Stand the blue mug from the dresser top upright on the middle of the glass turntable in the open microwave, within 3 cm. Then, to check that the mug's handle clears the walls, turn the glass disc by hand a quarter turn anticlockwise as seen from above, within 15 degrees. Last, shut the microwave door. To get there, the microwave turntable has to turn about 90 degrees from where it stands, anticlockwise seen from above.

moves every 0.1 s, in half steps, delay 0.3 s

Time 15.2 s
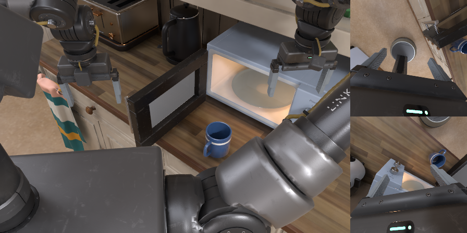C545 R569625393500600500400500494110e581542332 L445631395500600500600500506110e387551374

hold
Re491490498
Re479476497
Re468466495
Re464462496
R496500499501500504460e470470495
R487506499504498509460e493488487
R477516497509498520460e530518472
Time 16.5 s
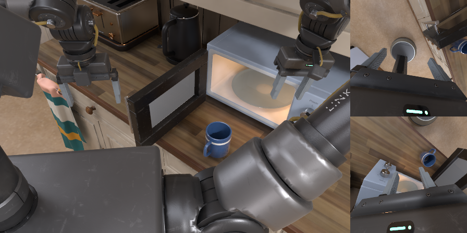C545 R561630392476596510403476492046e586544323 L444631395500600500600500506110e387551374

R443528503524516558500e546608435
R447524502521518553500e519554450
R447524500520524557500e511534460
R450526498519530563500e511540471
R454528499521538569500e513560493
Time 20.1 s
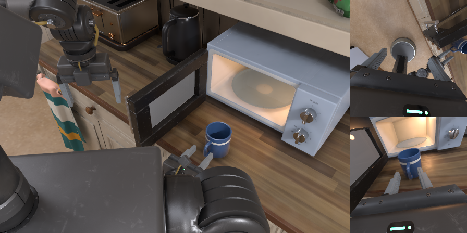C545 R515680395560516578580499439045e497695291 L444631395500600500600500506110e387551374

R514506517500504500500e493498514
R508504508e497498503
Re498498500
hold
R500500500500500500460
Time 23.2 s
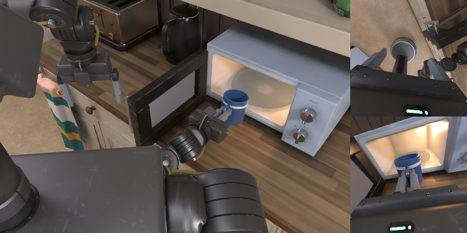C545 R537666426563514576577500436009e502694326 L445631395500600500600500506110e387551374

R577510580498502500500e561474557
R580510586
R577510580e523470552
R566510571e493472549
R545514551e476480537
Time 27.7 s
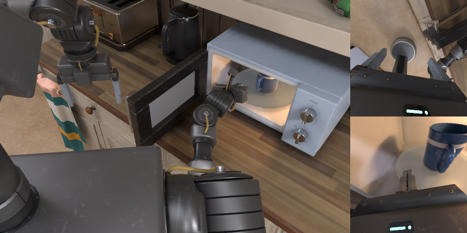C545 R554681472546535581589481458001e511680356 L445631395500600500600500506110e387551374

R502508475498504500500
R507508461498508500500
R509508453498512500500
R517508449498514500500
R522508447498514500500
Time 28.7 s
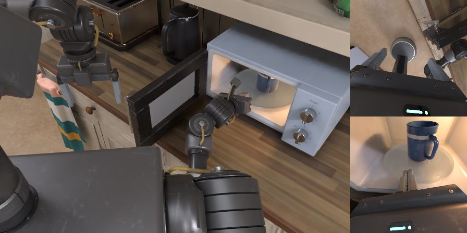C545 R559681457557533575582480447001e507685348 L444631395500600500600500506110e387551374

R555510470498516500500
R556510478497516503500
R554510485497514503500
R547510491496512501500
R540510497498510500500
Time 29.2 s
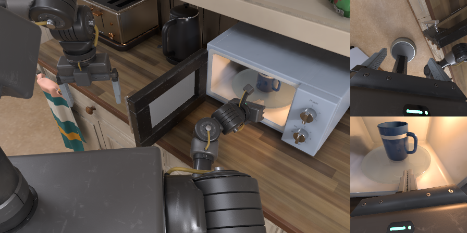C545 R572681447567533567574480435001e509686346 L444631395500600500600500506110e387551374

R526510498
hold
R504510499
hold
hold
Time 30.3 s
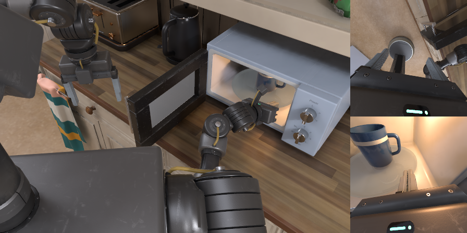C545 R579680443572534561569480430001e510685348 L447631399507600497599493509086e385552375

R420476439502498500500e441510459 L534512558488482466460e473544523
R426482431506496499500e468522442 L537512559488482466463e478538520
R436490423510492500500e496534417 L536510557488484466500e481538517
R441496415514490499500e504538394 L538508557490484465500e482542519
R448500412518486498500e509536373 L536506557490482465500e484548520
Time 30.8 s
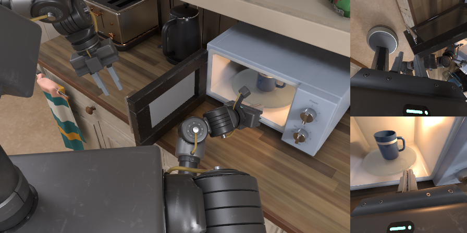C545 R562672431571533562569481431001e498686343 L455634411533594490592470524021e381559379

R451504409520484497500e517532354 L536508557488482466500e486556520
R453504406520482497500e530524341 L535508560487482464500e489566523
R455504408520482497500 L537510559489482464500
R455504406522482497500 L539512561490482465500
R455504406522484497500 L543514558488482466500
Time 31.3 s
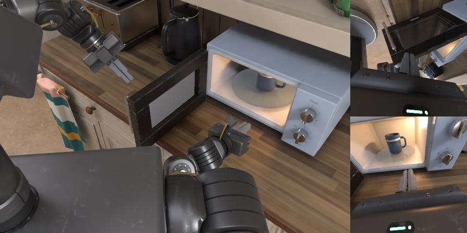C545 R547672407563522575578490438001e500696307 L465636427562577487574447542002e378573385

R453504406522482497500 L546518555488482466500
R454504412520482497500 L552522553487482464500
R462502429516486498500 L561530549488482466500
R476502452512490499500 L567534541490484467500
R488500476 L566532519492486475500
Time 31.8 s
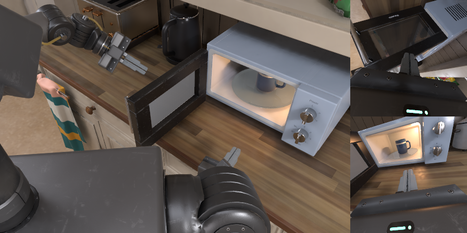C545 R537673386552508585585497448001e509693275 L474639440582557491551435556002e380589388

L559520496494488485500
L556508474498490492500
R498500499 L551502463501490496500
L552498459500488498500
L562500458500488498500
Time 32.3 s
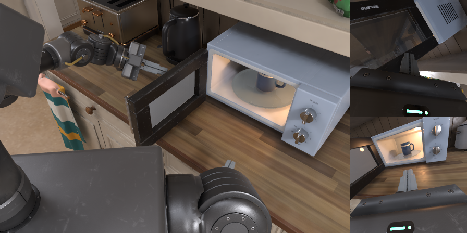C545 R533673377547502588588500453001e516686258 L490646446592539497530432566002e390607389

L569500463500486500500
L571500469500484500500
L571498477500482500500
L570500483500482500500
L568500490500484500500
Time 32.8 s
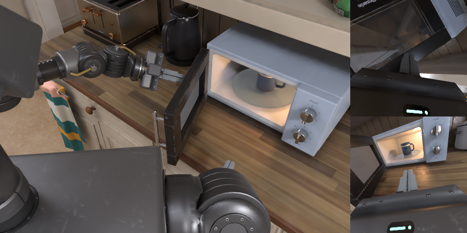C545 R532673377547502588588500453001e516686258 L505646436592538508522431569002e391610389

L565500497500486500500
L560500502500486500500
L553500506500486500500
L544500510500488500500
L537498510500490500500
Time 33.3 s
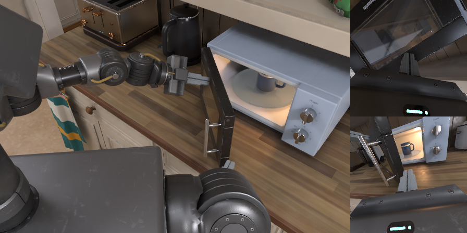C545 R532673377547502588588500453001e516686258 L522646433590538521512431571002e403611387

L527500508
L518500506500496500500
L509500504
L502498501502498500500
hold
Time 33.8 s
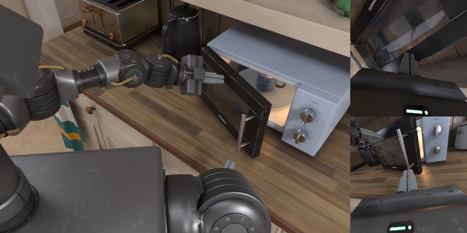C545 R532673377547502588588500453001e516686258 L532646435588538528507431572002e416612383

hold
L500500500
hold
R502498508500502500500 L491498498
R504496524500506500500 L475494492
R506494550500512500500 L452486489500500500540
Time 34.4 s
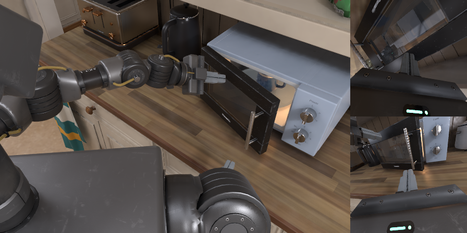C545 R532673377547502588588500453001e516686258 L532646436588537529506431572002e417612383

R510490576500518500500 L429480486498500500540
R513488596500522500500 L413474488498500500540e396490523
R514486602500524500500 L407470489500500500540
R516486601498524500500e448518650 L406466494500500500540
R517486599498522500500e477508652 L404464496500502500540
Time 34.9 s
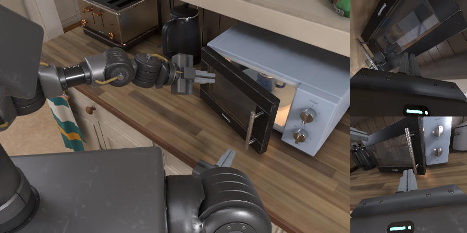C545 R535671391557501582582500443001e505693278 L519642433588538529505431572020e401610388

R525488587500518500500e501502631 L415468498500502500540
R536492572500512500500e514498600 L434476497500502500540
R546496555e517496562 L460486497500500500532
R553498541e525498537 L483492498
R553500533500496502500
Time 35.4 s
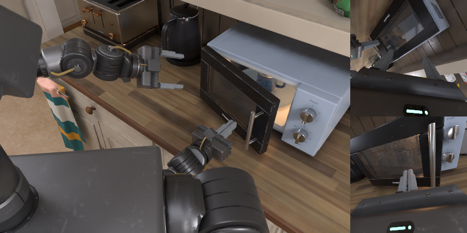C545 R539669413570501572572500430001e499696307 L499635432588537529505431572085e381606389

R552502529500492500500
R548500530500492500500
R540500530500492500500
R533498527500492500500
R528500524500492500500
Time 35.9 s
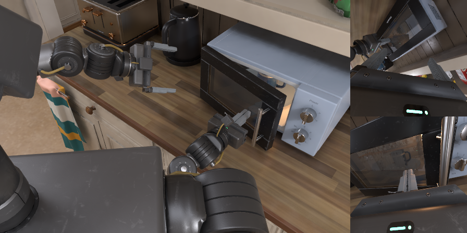C545 R553668423568501573573500432001e510696318 L496634432588537530505431572109e375605389

R524500521500494500500
R516500517500494500500
R502500501
R486498483
R465498459500500500540 L498498499
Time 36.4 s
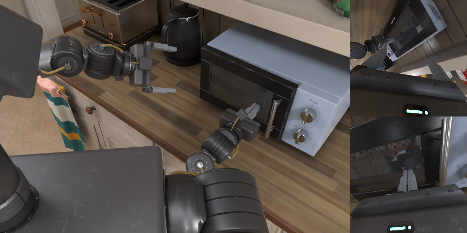C545 R560668429564501577577500436001e518695320 L496634432588537529505431572109e375605389

R449500440500500500540
R439500426500500500540e450508436
R439498418500500500540e450504428
R444500421500502500540e452502427
R457500434500502500540e459498440
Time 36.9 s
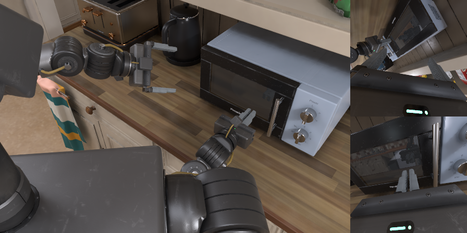C545 R551668419563502578578500437021e512697311 L495633432588537529505431572109e375605389

R473500457500500500540e473498457
R488500482500500500540e489498480
R497500497500500500532e497500497
hold
hold
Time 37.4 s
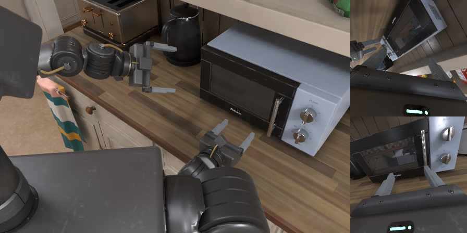C545 R542668405563502578578500437085e504697298 L495633432588537529505431572109e375605389

hold
hold
hold
hold
hold
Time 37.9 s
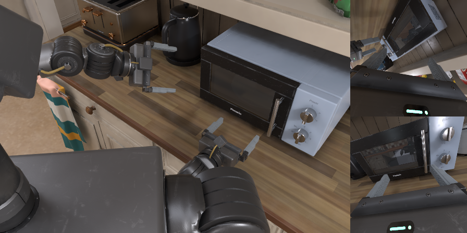C545 R542668405563502578578500437110e504697298 L495633432588537529505431572109e375605389

hold
hold
hold
hold
hold
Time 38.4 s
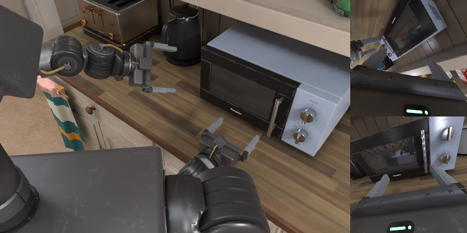C545 R542668405563502578578500437110e504697298 L495633432588537529505431572109e375605389

hold
hold
hold
hold
hold
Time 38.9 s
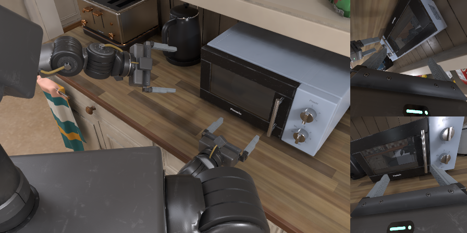C545 R542668405563502578578500437110e504697298 L495633432588537529505431572109e375605389

done
